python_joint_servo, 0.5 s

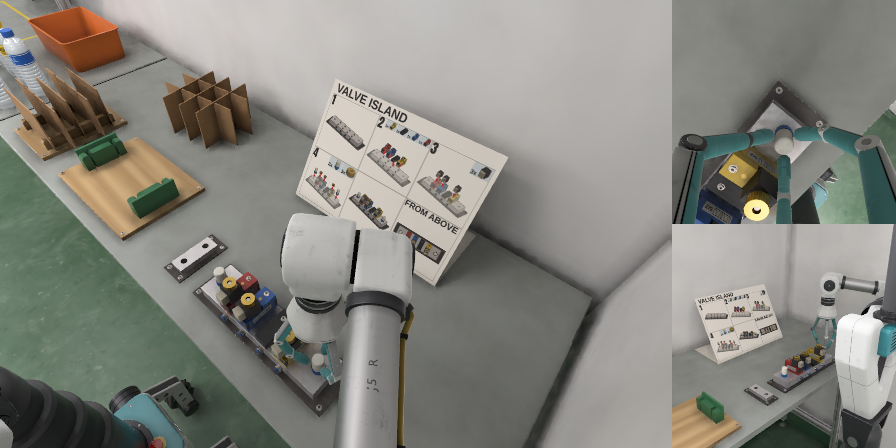R joints 57 80 -52 116 -93 96 24, 393 -360 75, -2 0 -100, -99 -17 2, 27, tips 0 -19 199, 18 9 200, -17 10 200. Torso joints 334. Base. Camera 215 -532 696, 51 42 -75, 65 -76 2
arm.servo_j([1.000, 1.405, -0.900, 2.024, -1.631, 1.680, 0.416])
arm.gripper.move(0.027)
arm.move_thumb(0.000, -0.019, 0.199)
arm.move_index(0.018, 0.009, 0.200)
arm.move_middle(-0.017, 0.010, 0.200)
torso.move(0.334)
base.move(0.000, 0.000, 0.000)

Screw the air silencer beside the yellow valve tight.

arm.servo_j([1.111, 1.416, -1.009, 2.030, -1.617, 1.672, 0.005])
arm.gripper.move(0.028)
arm.move_thumb(0.000, -0.020, 0.199)
arm.move_index(0.018, 0.010, 0.199)
arm.move_middle(-0.018, 0.010, 0.200)
torso.move(0.329)
